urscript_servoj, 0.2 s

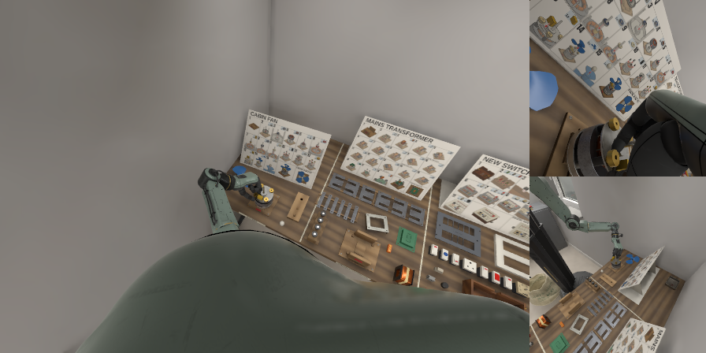R joints -6 18 65 -51 -91 65, 568 -123 102, -34 -30 -89, 43 -89 14, 13, tips 13 32 148, 21 75 148, 8 54 76, -14 52 67. Torso joints 834. Base. Head -17 57. Camera 97 -21 1001, 52 -16 -84, -30 -95 0
servoj([-0.0996, 0.3226, 1.1315, -0.8844, -1.5876, 1.1405])
rq_move(226)
set_thumb([0.013, 0.032, 0.148])
set_index([0.021, 0.075, 0.148])
set_middle([0.008, 0.054, 0.076])
set_ring([-0.014, 0.052, 0.067])
set_torso([0.834])
set_base([0.000, 0.000, 0.0000])
set_head([-0.3024, 1.0005])

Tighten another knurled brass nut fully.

servoj([-0.1019, 0.2842, 1.1912, -0.8919, -1.5456, 1.0790])
rq_move(225)
set_thumb([0.013, 0.032, 0.147])
set_index([0.020, 0.076, 0.148])
set_middle([0.008, 0.053, 0.076])
set_ring([-0.013, 0.051, 0.067])
set_base([0.000, 0.000, -0.0001])
